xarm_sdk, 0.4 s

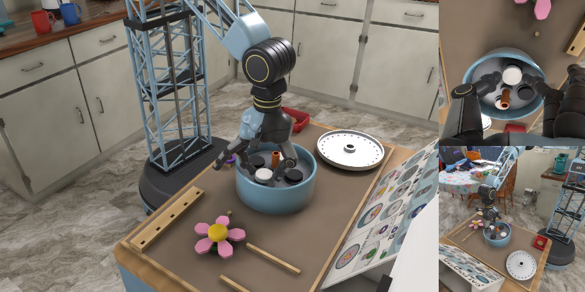R 763 -401 107, 0 0 -100, -94 -35 0, 40, tips 0 -32 176, 30 113 166, 0 31 178, -30 114 166. Camera 1179 -950 666, -59 57 -58, 71 70 -4
arm.set_servo_cartesian([763.1, -401.0, 107.2, 180.0, -0.3, -69.6])
arm.set_gripper_position(222)
arm.move_thumb(0.0, -32.2, 175.6)
arm.move_index(30.3, 112.9, 165.8)
arm.move_middle(0.0, 30.9, 177.7)
arm.move_ring(-30.3, 113.6, 166.2)

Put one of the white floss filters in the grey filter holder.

arm.set_servo_cartesian([763.4, -401.0, 98.6, 180.0, -0.2, -69.6])
arm.set_gripper_position(139)
arm.move_thumb(0.0, -29.8, 174.9)
arm.move_index(30.3, 113.0, 165.7)
arm.move_middle(0.0, 26.6, 177.2)
arm.move_ring(-30.3, 118.3, 162.3)
